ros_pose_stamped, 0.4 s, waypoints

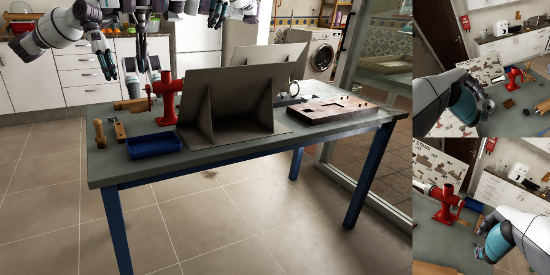R 672 -261 962, -1 15 -99, 100 -7 -2, 29, tips 22 35 153, 33 84 155, 9 85 154. L 574 230 1132, 0 -34 -94, -100 0 0, 30, tips 21 -33 153, 34 -83 155, 9 -83 155. Base. Camera 1776 -312 1230, -81 35 -47, 39 92 1
right_pose: {position: {x: 0.6724, y: -0.2610, z: 0.9622}, orientation: {x: -0.731, y: -0.679, z: -0.048, w: 0.056}}
right_gripper: {position: 0.0294}
right_thumb: {thumb_x: 0.0217, thumb_y: 0.0348, thumb_z: 0.1527}
right_index: {index_x: 0.0334, index_y: 0.0837, index_z: 0.1545}
right_middle: {middle_x: 0.0088, middle_y: 0.0854, middle_z: 0.1539}
left_pose: {position: {x: 0.5736, y: 0.2304, z: 1.1324}, orientation: {x: 0.696, y: -0.697, z: 0.122, w: 0.122}}
left_gripper: {position: 0.0301}
left_thumb: {thumb_x: 0.0211, thumb_y: -0.0327, thumb_z: 0.1530}
left_index: {index_x: 0.0336, index_y: -0.0831, index_z: 0.1549}
left_middle: {middle_x: 0.0087, middle_y: -0.0833, middle_z: 0.1546}
base: {forward: 0.0000, left: 0.0000, turn_left: 0.000}

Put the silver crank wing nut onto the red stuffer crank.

right_pose: {position: {x: 0.7347, y: -0.2834, z: 0.8375}, orientation: {x: -0.761, y: -0.649, z: -0.002, w: -0.002}}
right_gripper: {position: 0.0326}
right_thumb: {thumb_x: 0.0217, thumb_y: 0.0310, thumb_z: 0.1531}
right_index: {index_x: 0.0334, index_y: 0.0845, index_z: 0.1545}
right_middle: {middle_x: 0.0089, middle_y: 0.0844, middle_z: 0.1541}
left_pose: {position: {x: 0.5737, y: 0.2304, z: 1.1323}, orientation: {x: 0.696, y: -0.697, z: 0.123, w: 0.123}}
left_gripper: {position: 0.0302}
left_thumb: {thumb_x: 0.0213, thumb_y: -0.0331, thumb_z: 0.1531}
left_index: {index_x: 0.0334, index_y: -0.0837, index_z: 0.1551}
left_middle: {middle_x: 0.0087, middle_y: -0.0834, middle_z: 0.1546}
base: {forward: 0.0001, left: 0.0000, turn_left: 0.000}
